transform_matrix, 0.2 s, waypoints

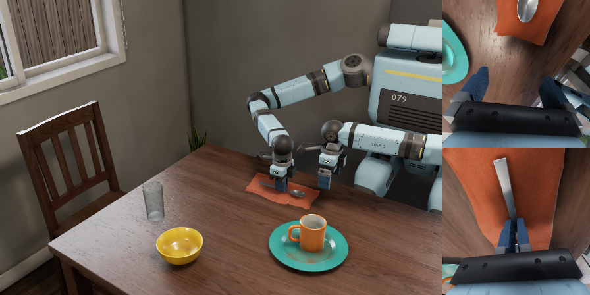R 570 -324 22, 1 1 -100, -100 -6 -1, 8. L 557 -150 115, 0 0 -100, -99 -11 0, 94. Camera 1816 351 939, -70 -53 -47, -59 81 -3
right matrix: 0.058 -0.998 0.005 0.570 -0.998 -0.058 0.008 -0.324 -0.008 -0.006 -1.000 0.022; gripper: 0.008
left matrix: 0.106 -0.994 -0.001 0.557 -0.994 -0.106 -0.003 -0.150 0.002 0.002 -1.000 0.115; gripper: 0.094

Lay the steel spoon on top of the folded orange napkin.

right matrix: 0.056 -0.998 0.001 0.570 -0.998 -0.056 0.005 -0.324 -0.004 -0.002 -1.000 0.016; gripper: 0.024
left matrix: 0.106 -0.994 -0.002 0.557 -0.994 -0.106 -0.003 -0.150 0.002 0.002 -1.000 0.115
